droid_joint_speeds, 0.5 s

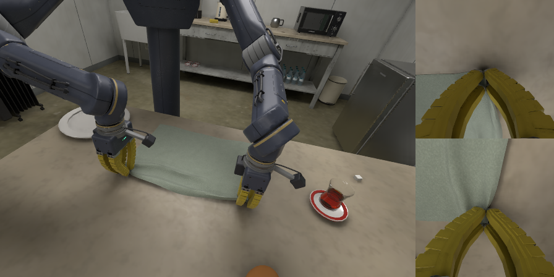R joints 59 29 -83 88 -146 97 -34, 585 -147 12, 0 0 -100, 90 -44 0, 0. L joints 57 11 -52 44 79 -103 -60, 739 181 11, 0 0 -100, 89 -45 -1, 0. Camera 1002 -22 453, -76 22 -62, 21 97 9

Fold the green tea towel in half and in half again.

[0.08, 0.05, -0.02, 0.24, -0.01, 0.14, 0.11, 1.00, -0.03, 0.18, -0.02, 0.44, 0.24, -0.30, 0.34, 1.00]
